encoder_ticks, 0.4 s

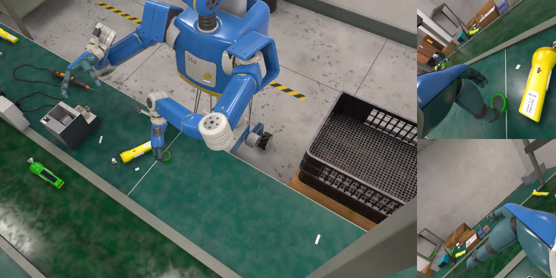R joints 42 45 5 138 38 -90 120, 543 -176 1191, 63 75 -19, 75 -66 -8, 96, tips 15 -12 123, 21 106 124, 4 106 125. L joints 90 32 -90 118 61 -101 139, 462 12 829, 0 0 -100, -83 -56 0, 71, tips 15 -4 124, 21 -90 125, 4 -90 125. Torso joints 506. Base. Camera 866 604 2023, -40 -32 -86, -56 83 -5
2525,2557,2104,3617,2479,1019,3409,96,15,-12,123,21,106,124,4,106,125,3071,2418,1020,3395,2742,900,3629,71,15,-4,124,21,-90,125,4,-90,125,506,0,0,2048

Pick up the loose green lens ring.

2525,2556,2103,3617,2480,1019,3409,96,15,-12,123,21,106,124,4,106,125,3067,2418,1016,3395,2737,901,3630,71,15,-4,124,21,-90,125,4,-90,125,506,0,0,2048
